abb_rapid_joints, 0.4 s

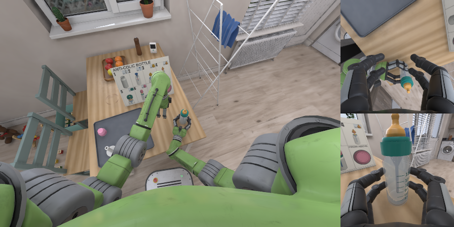R joints -39 -21 38 32 -82 -81 -114, 487 -162 813, 90 -43 -6, -43 -90 0, 48, tips 19 -32 146, 18 32 145, -18 31 145, -18 -32 146. L joints -28 0 56 53 55 -141 -114, 488 -24 951, 0 -1 -100, 95 -31 1, 56, tips 19 36 146, 18 -36 147, -18 -36 146, -18 36 147. Torso joints 776. Base. Camera 98 -10 1606, 48 -7 -87, -14 -99 0
T_ROB_R: MoveAbsJ [-38.6,-21.3,38.2,32.3,-81.9,-80.8,-114.1], vmax, fine, tool0;
T_ROB_R: g_MoveTo 47.6;
T_ROB_R: Set_thumb [18.6,-32.1,146.0];
T_ROB_R: Set_index [18.4,31.5,145.3];
T_ROB_R: Set_middle [-18.4,31.4,145.5];
T_ROB_R: Set_ring [-18.4,-32.3,146.1];
T_ROB_L: MoveAbsJ [-28.5,0.5,56.4,53.1,55.1,-141.3,-114.4], vmax, fine, tool0;
T_ROB_L: g_MoveTo 56.3;
T_ROB_L: Set_thumb [18.6,36.3,146.3];
T_ROB_L: Set_index [18.4,-36.0,146.5];
T_ROB_L: Set_middle [-18.4,-36.2,146.5];
T_ROB_L: Set_ring [-18.4,35.8,146.8];
Set_torso [776.4];
Set_base [0.0,0.0,0.0];

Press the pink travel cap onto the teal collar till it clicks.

T_ROB_R: MoveAbsJ [-38.7,-21.2,38.2,32.3,-81.8,-80.9,-114.0], vmax, fine, tool0;
T_ROB_R: g_MoveTo 32.7;
T_ROB_R: Set_thumb [18.5,-0.2,133.7];
T_ROB_R: Set_index [19.4,-12.7,126.0];
T_ROB_R: Set_middle [-17.4,-12.8,126.1];
T_ROB_R: Set_ring [-18.4,12.9,125.2];
T_ROB_L: MoveAbsJ [-16.1,-9.8,58.5,60.5,54.2,-140.5,-118.1], vmax, fine, tool0;
T_ROB_L: g_MoveTo 55.8;
T_ROB_L: Set_thumb [18.5,36.4,146.3];
T_ROB_L: Set_index [18.4,-36.6,146.9];
T_ROB_L: Set_middle [-18.4,-35.9,146.3];
T_ROB_L: Set_ring [-18.4,35.7,146.9];
Set_base [0.1,0.0,0.0];
